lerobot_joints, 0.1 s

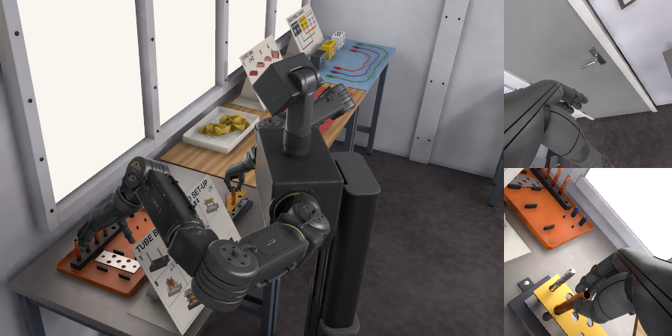R joints 82 145 -132 130 35 -12 34, 150 -471 987, 6 1 -100, 95 -29 5, 6, tips 13 28 104, 20 47 106, 5 47 106, -8 36 47, -18 35 42. L joints 117 52 -96 119 78 -81 68, 493 165 1297, 0 0 -100, -100 0 0, 81, tips 13 10 103, 18 -89 104, 3 -90 105, -11 -90 102, -24 -88 86. Torso joints 878. Base. Camera 322 1102 2071, -13 -84 -53, -99 12 4
{"right_j1.pos": 81.6, "right_j2.pos": 144.8, "right_j3.pos": -132.3, "right_j4.pos": 129.9, "right_j5.pos": 35.1, "right_j6.pos": -11.9, "right_j7.pos": 34.1, "right_grip.pos": 8, "right_thumb_x.pos": 12.9, "right_thumb_y.pos": 28.0, "right_thumb_z.pos": 104.3, "right_index_x.pos": 20.3, "right_index_y.pos": 46.9, "right_index_z.pos": 106.2, "right_middle_x.pos": 5.0, "right_middle_y.pos": 47.0, "right_middle_z.pos": 105.5, "right_ring_x.pos": -8.5, "right_ring_y.pos": 36.1, "right_ring_z.pos": 47.2, "right_little_x.pos": -18.5, "right_little_y.pos": 35.1, "right_little_z.pos": 42.4, "left_j1.pos": 117.4, "left_j2.pos": 52.1, "left_j3.pos": -95.6, "left_j4.pos": 119.0, "left_j5.pos": 78.4, "left_j6.pos": -81.4, "left_j7.pos": 68.1, "left_grip.pos": 100, "left_thumb_x.pos": 12.7, "left_thumb_y.pos": 10.4, "left_thumb_z.pos": 103.3, "left_index_x.pos": 17.7, "left_index_y.pos": -89.1, "left_index_z.pos": 104.2, "left_middle_x.pos": 3.4, "left_middle_y.pos": -89.6, "left_middle_z.pos": 105.2, "left_ring_x.pos": -10.5, "left_ring_y.pos": -90.1, "left_ring_z.pos": 102.1, "left_little_x.pos": -23.7, "left_little_y.pos": -87.9, "left_little_z.pos": 85.7, "t1.pos": 878.2, "forward.pos": 0.0, "left.pos": 0.0, "turn_left.pos": 0.0}

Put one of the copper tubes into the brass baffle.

{"right_j1.pos": 84.1, "right_j2.pos": 145.3, "right_j3.pos": -134.4, "right_j4.pos": 129.0, "right_j5.pos": 33.6, "right_j6.pos": -12.2, "right_j7.pos": 33.5, "right_grip.pos": 0, "right_thumb_x.pos": 13.6, "right_thumb_y.pos": 36.8, "right_thumb_z.pos": 101.6, "right_index_x.pos": 19.0, "right_index_y.pos": 41.5, "right_index_z.pos": 104.4, "right_middle_x.pos": 4.8, "right_middle_y.pos": 42.9, "right_middle_z.pos": 103.9, "right_ring_x.pos": -8.9, "right_ring_y.pos": 35.5, "right_ring_z.pos": 47.8, "right_little_x.pos": -18.3, "right_little_y.pos": 35.1, "right_little_z.pos": 42.3, "left_j1.pos": 117.4, "left_j2.pos": 52.1, "left_j3.pos": -95.7, "left_j4.pos": 119.0, "left_j5.pos": 78.4, "left_j6.pos": -81.4, "left_j7.pos": 68.1, "left_grip.pos": 100, "left_thumb_x.pos": 12.7, "left_thumb_y.pos": 10.4, "left_thumb_z.pos": 103.3, "left_index_x.pos": 17.7, "left_index_y.pos": -89.1, "left_index_z.pos": 104.2, "left_middle_x.pos": 3.3, "left_middle_y.pos": -89.6, "left_middle_z.pos": 105.2, "left_ring_x.pos": -10.5, "left_ring_y.pos": -90.1, "left_ring_z.pos": 102.1, "left_little_x.pos": -23.7, "left_little_y.pos": -87.9, "left_little_z.pos": 85.7, "t1.pos": 878.3, "forward.pos": 0.2, "left.pos": 0.0, "turn_left.pos": 0.0}
